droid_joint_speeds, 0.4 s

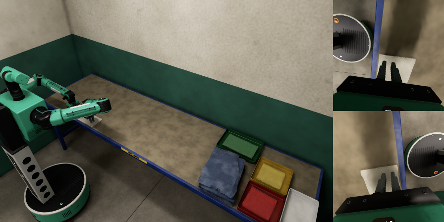R joints 95 37 -120 117 77 -64 -7, 481 -153 47, 4 -1 -100, -100 -1 -4, 15. L joints 77 31 -98 113 71 -81 -6, 480 82 48, 4 0 -100, 100 0 4, 14. Torso joints 644. Base. Camera -450 -1636 1470, 64 44 -63, 57 -82 0

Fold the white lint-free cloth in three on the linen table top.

[-0.10, -0.08, -0.05, -0.18, 0.04, 0.08, -0.10, 0.77, -0.10, -0.04, -0.03, -0.18, 0.00, 0.08, -0.12, 0.87, 0.001, 0.000, 0.000, 0.000]
